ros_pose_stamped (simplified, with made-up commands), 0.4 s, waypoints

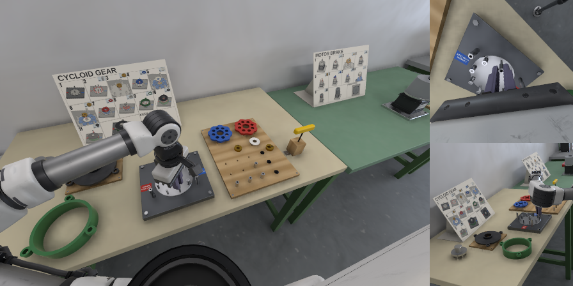R 553 -16 65, 0 0 -100, -77 64 0, 11. Base. Camera 246 -27 535, 66 -24 -72, -34 -94 0
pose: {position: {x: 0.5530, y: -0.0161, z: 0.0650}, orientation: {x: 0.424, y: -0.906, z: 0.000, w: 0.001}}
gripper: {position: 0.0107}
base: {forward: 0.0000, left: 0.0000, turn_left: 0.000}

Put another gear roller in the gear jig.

pose: {position: {x: 0.5528, y: -0.0159, z: 0.0505}, orientation: {x: 0.424, y: -0.906, z: 0.000, w: 0.001}}
gripper: {position: 0.0000}
